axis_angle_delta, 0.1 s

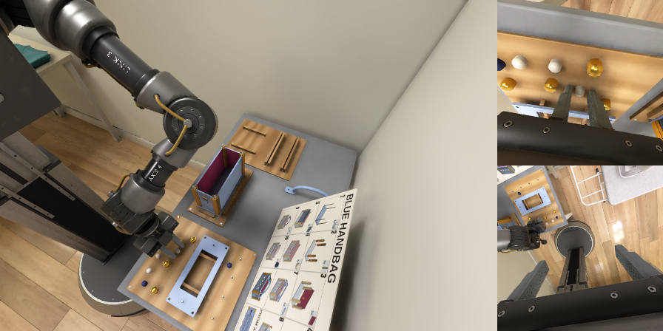R 336 -154 516, 0 0 -100, 0 -100 0, 110. L 401 104 17, 42 1 -91, -3 100 0, 26. Camera 676 56 735, -29 50 -82, 85 53 2

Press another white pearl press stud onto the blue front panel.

right position: 0.0 0.0 0.0
left position: 0.1 0.0 -0.1; rotation: -0.91 0.42 0.02 0.5; gripper: 0.0
